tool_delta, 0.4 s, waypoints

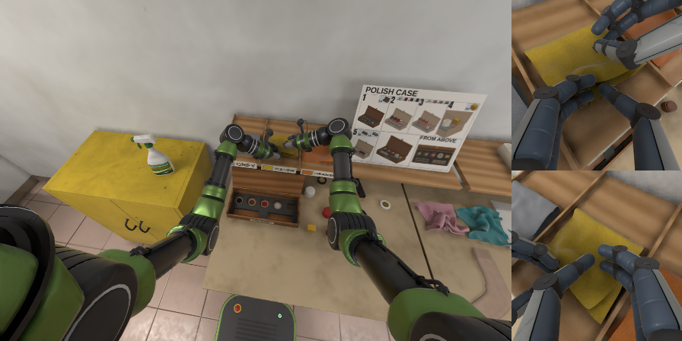R 146 642 631, -38 68 63, 85 0 52, 4, tips 0 -11 145, 12 10 147, -12 10 147. L 88 657 588, 57 64 51, 66 0 -75, 4, tips 0 11 145, 12 -10 146, -12 -10 146. Base. Camera 1811, 0 80 59, 100 0 0

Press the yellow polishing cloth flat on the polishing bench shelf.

R491499508500500500499t500500501i500500500m500500500 L497501505500500500501t500500500i500500500m500500500 B500500500
